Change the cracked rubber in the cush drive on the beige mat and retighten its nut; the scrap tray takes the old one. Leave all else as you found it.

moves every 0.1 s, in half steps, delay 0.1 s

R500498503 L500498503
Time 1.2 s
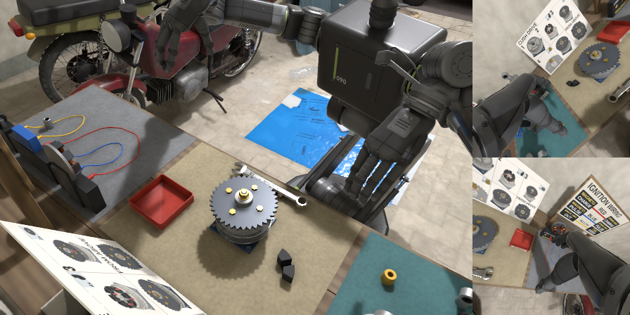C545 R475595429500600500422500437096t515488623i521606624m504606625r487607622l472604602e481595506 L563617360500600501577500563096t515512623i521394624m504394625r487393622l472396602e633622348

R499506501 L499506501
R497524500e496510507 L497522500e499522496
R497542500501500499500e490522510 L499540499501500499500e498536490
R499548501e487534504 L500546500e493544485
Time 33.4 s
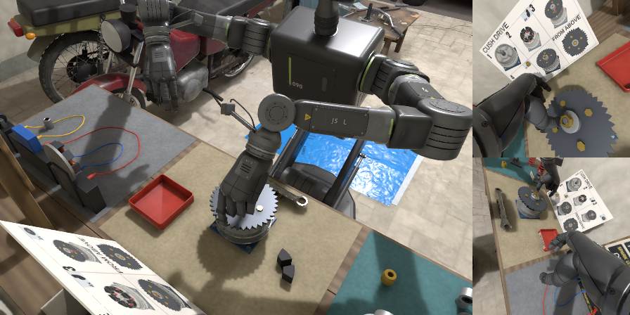C545 R459630439500600500514500401057t515511624i524583626m506583625r490540566l479539560e439613533 L501647364499600501559500581046t510495624i515411625m506457574r490460566l479461560e596602375

L486496520t504504500
L480496514t505501500
L475496505t507498501
L474498499t509496501e475492508
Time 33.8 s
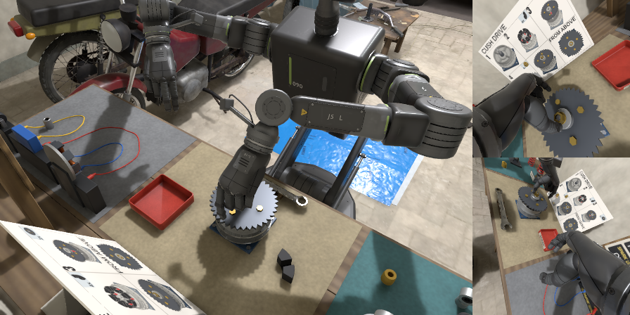C545 R459630439500600500514500401057t515511624i524583626m506583625r490540566l479539560e439613533 L499647367499600501560500580055t509503623i515411625m506457574r490460566l479461560e593602376

L479498489t508493501e478496506
L489498481t505490501
L500498477t501490501
L512498477t498493500
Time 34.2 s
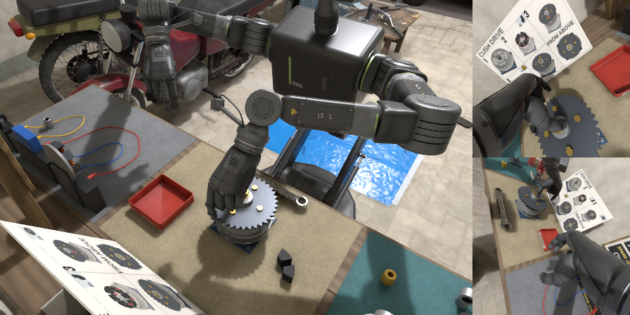C545 R458630439500600500514500401057t515511624i524583626m506583625r490540566l479539560e439612533 L495647366500600501559500580049t520497624i515411625m506457574r490460566l479461560e590602377

L521496480
L526496489t495499500
L527498498t496502500
L526498505t495505500
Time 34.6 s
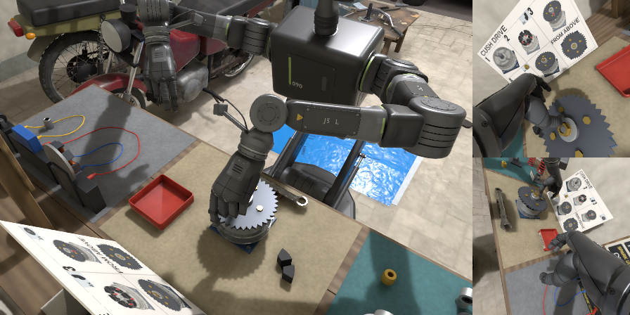C545 R459630439500600500514500401057t515511624i524583626m506583625r490540566l479539560e439612533 L498646362499600501559500581039t519488624i515411625m506457574r490460566l479461560e594602376

L523500512t495508500
L515500521t497510500
L503498524t499508499
L493496523t501507499
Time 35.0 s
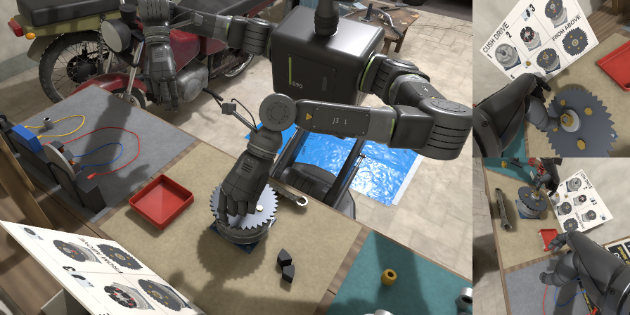C545 R459630439500600500514500401057t515511624i524583626m506583625r490540566l479539560e439612533 L502647364499600501559500581045t511493624i515411625m506457574r490460566l479461560e596602375

L483496519t504505500
L479498512t505501500
L476498507t508499501
L474498499t510495501
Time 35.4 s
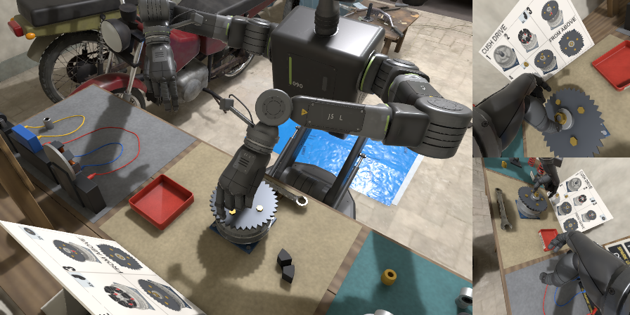C545 R459630439500600500514500401057t515511624i524583626m506583625r490540566l479539560e439612533 L499647367500600501560500580055t508503623i515411625m506457574r490460566l479461560e593602376

L478498490t510492501e478496506
L486498480t506489501
L498498478t500491500
L511498479t498494500
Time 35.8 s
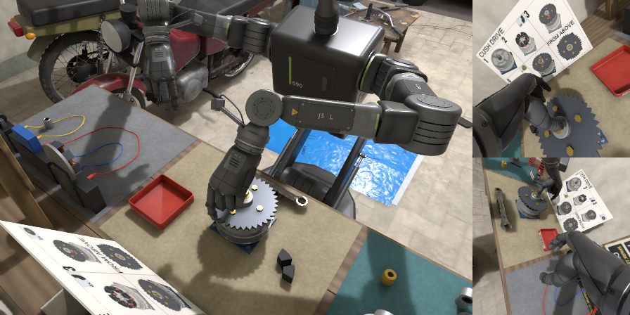C545 R458630439500600500514500401057t515511624i524583626m506583625r490540566l479539560e439612533 L495647365500600501559500580048t519496624i515411625m506457574r490460566l479461560e590602377

L520498486
L525498492t498499500
L527498498t497502500
L528498504t497506500
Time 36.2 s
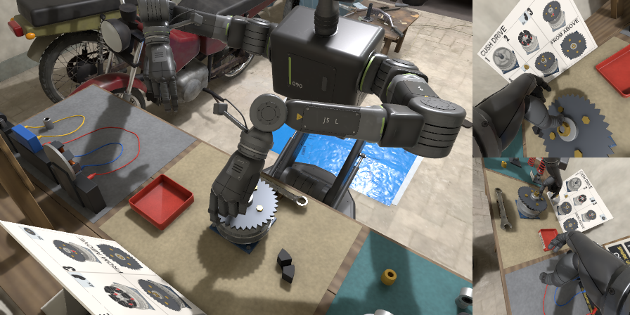C545 R459630439500600500514500401057t515511624i524583626m506583625r490540566l479539560e439612533 L498646362499600501559500581039t518488624i515411625m506457574r490460566l479461560e594602376

L523498514t499508500
L513498522t501510500
L501496525t503508500
L492496526t504506500
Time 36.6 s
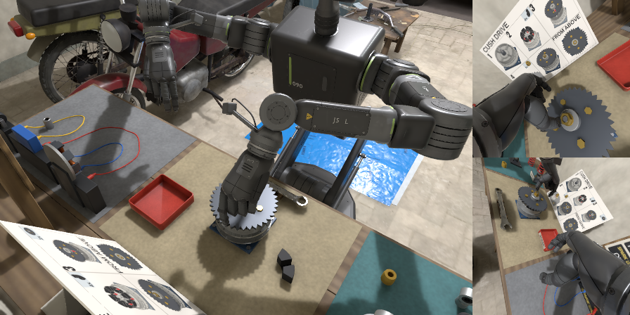C545 R459630439500600500514500401057t515511624i524583626m506583625r490540566l479539560e439612533 L502647364499600501559500580047t513496624i515411625m506457574r490460566l479461560e596602375

L483496522
L478496513t504498501
L477498504t502496501
L479500496t501494501
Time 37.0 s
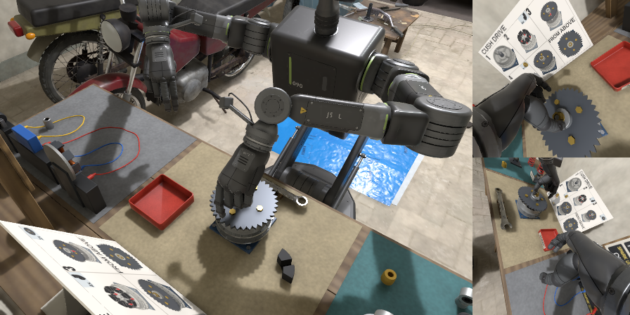C545 R459630439500600500514500401057t515511624i524583626m506583625r490540566l479539560e439612533 L498646368499600501559500580053t517502624i515411625m506457574r490460566l479461560e592602376

L488500488t500494500
L494500482e492498502
L504498479t499497500
L510498478t497498500
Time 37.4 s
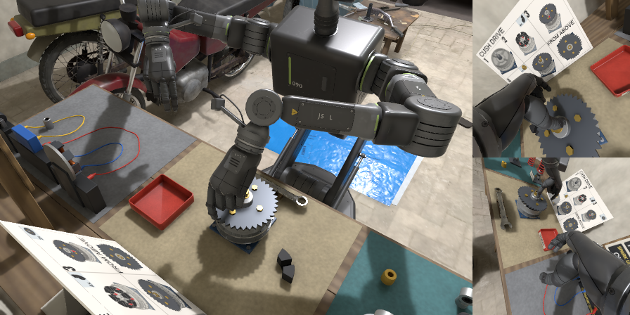C545 R459630439500600500514500401057t515511624i524583626m506583625r490540566l479539560e439612533 L495647366499600501559500581047t520495624i515411625m506457574r490460566l479461560e590602377

L518498480
L525498487t495502500
L528498497
L527500507t496506500
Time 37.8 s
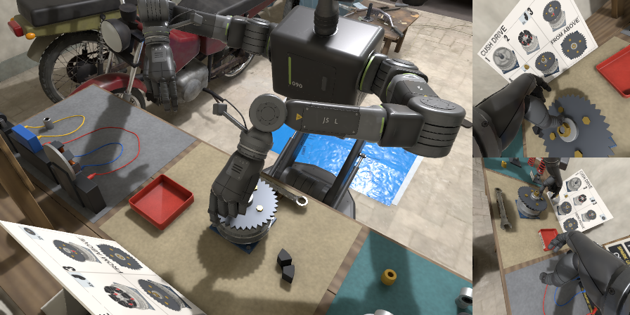C545 R459630439500600500514500401057t515511624i524583626m506583625r490540566l479539560e439612533 L498646362499600501559500581041t517490625i515411625m506457574r490460566l479461560e594602376

L521500515t499507500
L513500522t501508499
L503498524t503506499
L493498523t504504499
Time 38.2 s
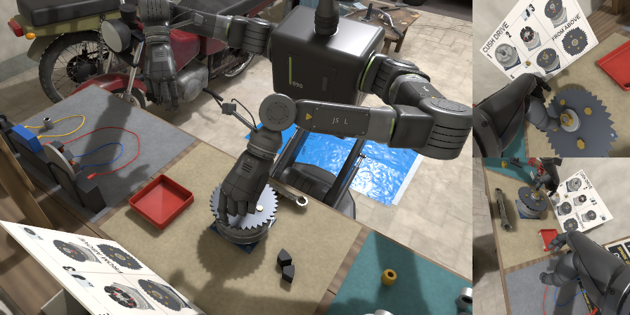C545 R459630439500600500514500401057t515511624i524583626m506583625r490540566l479539560e439612533 L502647364499600500559500580048t512497624i515411625m506457574r490460566l479461560e596602375

L490498518t505501500
L493498511t506499501
Lt506496501
hold
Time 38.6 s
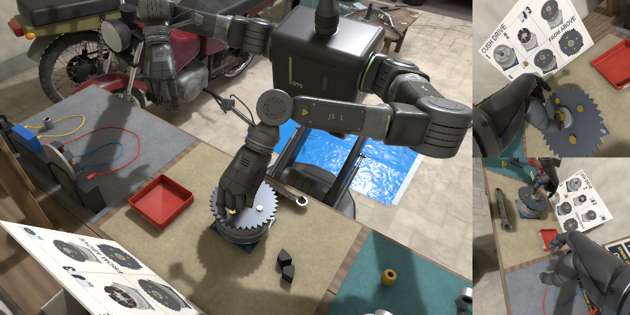C545 R459630439500600500514500401057t515511624i524583626m506583625r490540566l479539560e439612533 L500647367499600501560500580053t516502624i515411625m506457574r490460566l479461560e594602376

Lt501493501
Lt501492501
L503498501t500491501
L512496512t500490500
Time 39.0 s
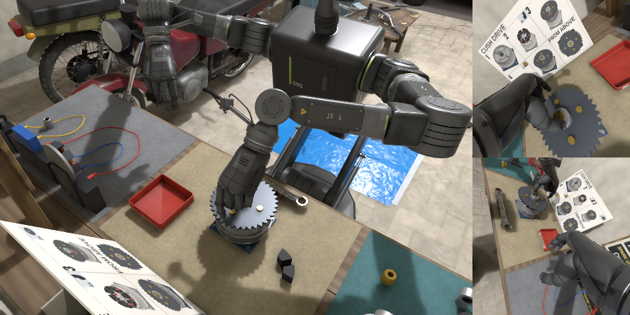C545 R459630439500600500514500401057t515511624i524583626m506583625r490540566l479539560e439612533 L500647368499600501559500580053t518501624i515411625m506457574r490460566l479461560e594602376

L522494524t500490500
L528494532t499491500e519488500
L528494532t498498500
L520496521t498503500
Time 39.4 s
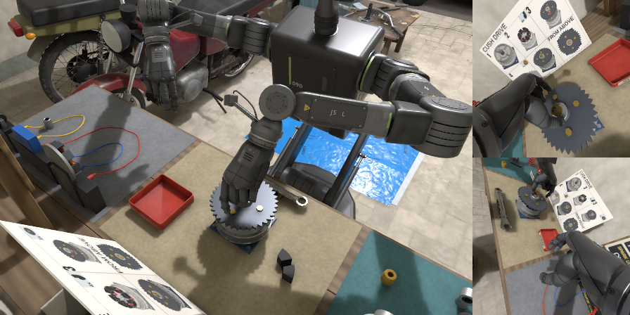C545 R459630439500600500514500401057t515511624i524583626m506583625r490540566l479539560e439613533 L503646372499600500559500580042t517491624i515411625m506457574r490460566l479461560e598600376

L511496510t498505500
Lt499504500
L503498501
hold
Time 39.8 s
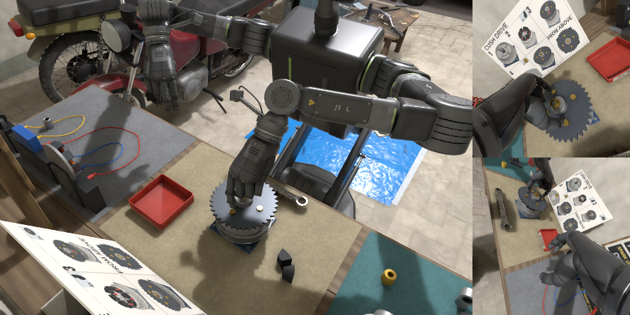C545 R459630439500600500514500401057t515511624i524583626m506583625r490540566l479539560e439613533 L505646374499600500559500581047t515495624i515411625m506457574r490460566l479461560e598600376

L503498501500496500500t500494500i500505500
L503496501500490500500t500488500i500511500
L501496502500482500500t500488500i500512500
L501496502500474500500t500489500i500512500
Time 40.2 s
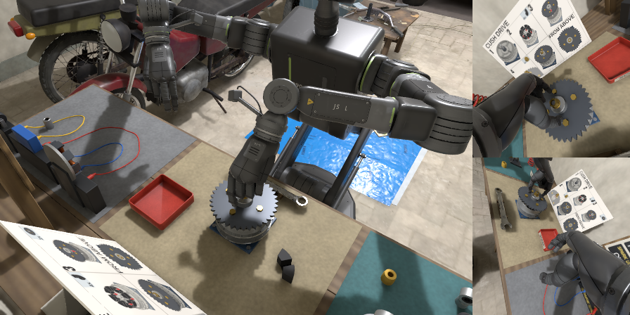C545 R459630439500600500514500401057t515511624i524583626m506583625r490540566l479539560e439613533 L505646374499600501554500584032t515485624i515421625m506457574r490460566l479461560e597599376

L503498501500468500500t500491500i500511500
L504498500500464500500t500492500i500506500
L504498500500466500500t500498500i500505500
L504498502500470500500t500497500
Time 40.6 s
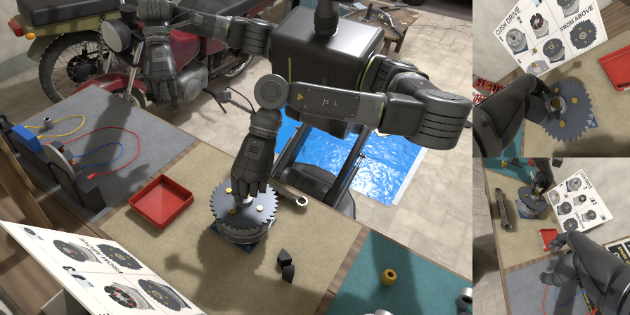C545 R459630439500600500514500401057t515511624i524583626m506583625r490540566l479539560e439613533 L505646374499600501535500594018t515476624i515430626m506457574r490460566l479461560e592598378

L501498502499476498500t500498499i500505499l500500499
L501498502499484498500t500499500i500501500l500499500
L501498502500490500500t500499500l500499500
Ll501500500
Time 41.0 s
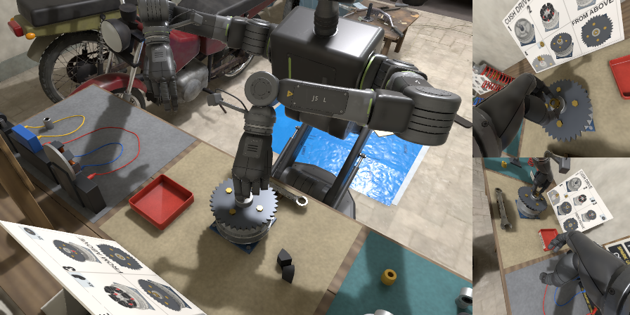C545 R459630439500600500514500401057t515511624i524583626m506583625r490540566l479539560e439613533 L505646374500600500522500597016t515475624i515432626m506457574r490460566l479460560e589597379

hold
hold
L503498498t500495500i500506500
hold
L505498497i500507500
